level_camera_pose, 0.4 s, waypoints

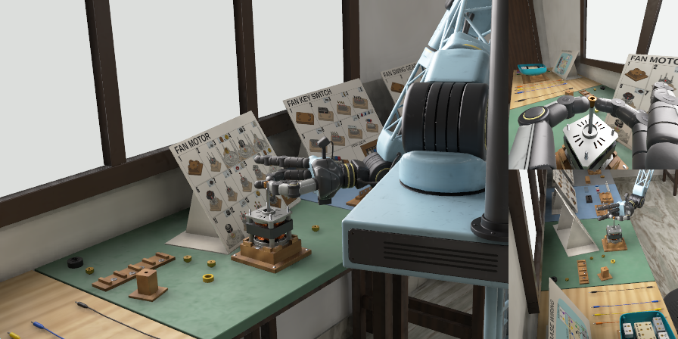R 3 539 1686, -99 0 -16, -16 0 99, 7, tips 0 -18 158, 30 108 170, 0 12 160, -30 94 176. Base. Camera 1524, -2 29 96, 100 6 0
R501635671401500484484500599007t500500500i500500500m500500500r500500500 B500500500

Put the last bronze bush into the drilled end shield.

R501636671401500484484500599000t500505497i500500499m500491495
